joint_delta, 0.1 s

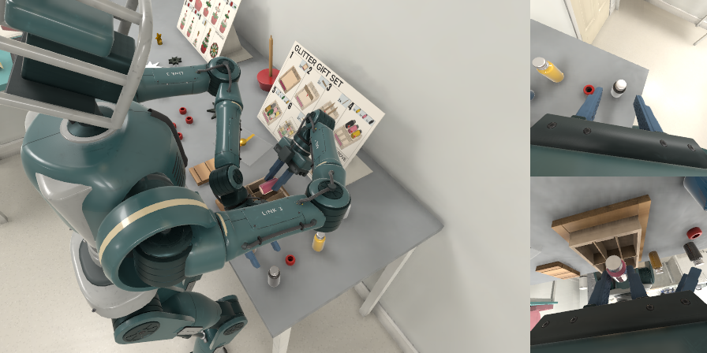R joints 77 8 -93 65 -64 104 -121, 383 -15 96, -68 0 -73, 1 -100 0, 29. L joints 81 -2 -108 115 -139 50 -124, 251 -196 96, 12 -64 -76, -98 -19 1, 56. Torso joints 400. Base. Camera 55 -528 868, 32 54 -78, 86 -51 0

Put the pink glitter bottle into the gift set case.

R480481500474497499494495 L498497498497494497497500 B500500500
